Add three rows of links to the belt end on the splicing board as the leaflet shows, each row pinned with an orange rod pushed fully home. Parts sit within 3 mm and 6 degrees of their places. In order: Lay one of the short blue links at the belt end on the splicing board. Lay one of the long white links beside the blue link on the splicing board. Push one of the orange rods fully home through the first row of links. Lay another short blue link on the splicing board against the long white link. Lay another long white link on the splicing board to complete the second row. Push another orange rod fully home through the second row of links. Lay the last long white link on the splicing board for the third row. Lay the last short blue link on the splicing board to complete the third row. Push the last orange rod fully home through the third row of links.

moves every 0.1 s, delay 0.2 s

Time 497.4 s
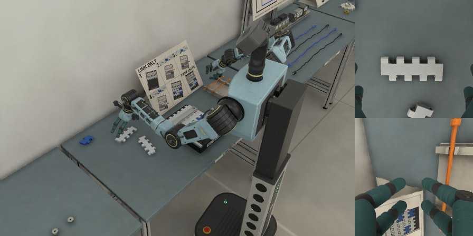C542 R552813696458582539560557444020t519482631i519518631m481518631r481482631e641733657 L432815583477596516556500583112t519579623i519421623m481421623r481578623e501777524

hold
hold
hold
L498505499
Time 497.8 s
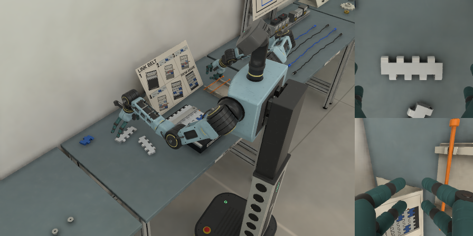C542 R552813696458582539559557444020t519482631i519518631m481518631r481482631e641733657 L432815582477596516556500583112t519579623i519421623m481421623r481578623e501777524

L496511500
L493520501
L490527502
L490530503
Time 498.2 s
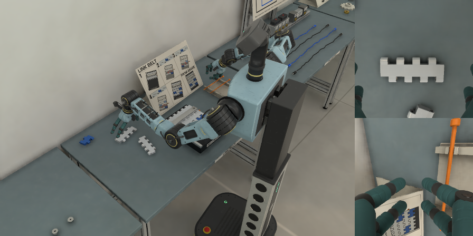C542 R552813696458582539559557444020t519482631i519518631m481518631r481482631e641733657 L431817583477596516556500583112t519579623i519421623m481421623r481578623e501777524

L491529503
L494524503
L496517502
L498510500
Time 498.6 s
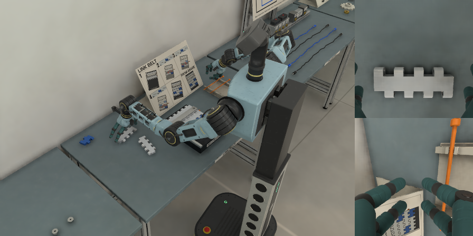C542 R552813696458582539559557444020t519482631i519518631m481518631r481482631e641733657 L428826584478596515556500583112t519579623i519421623m481421623r481578623e500775526

hold
hold
hold
hold
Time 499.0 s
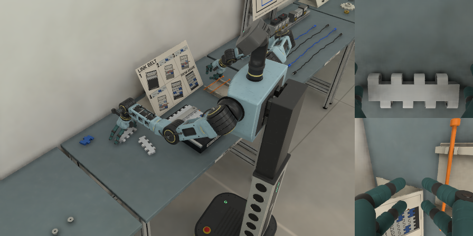C542 R552813696458582539559557444020t519482631i519518631m481518631r481482631e641733657 L427830584477596516556500583112t519579623i519421623m481421623r481578623e499773527

Lt500487508i500512508m500512508r500489507
hold
Lt500487507i500513507m500512507r500489507
Lt500487502i500514503m500511503r500501500
Lt500494501i500510503m500513504r500491503
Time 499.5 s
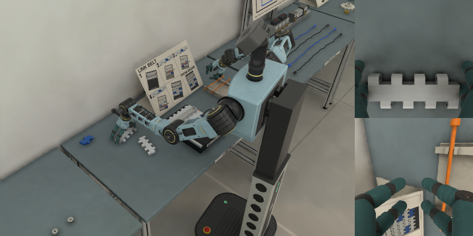C542 R552813696458582539559557444020t519482631i519518631m481518631r481482631e641733657 L427830584477596516556500583112t519569630i519430629m481427628r481572628e499773527

Lt500487503i500523505m500528507r500474507
Lt500478504i500538504m500544507r500456508
Lt500475504i500540501m500549506r500452507
Li500531499m500549506
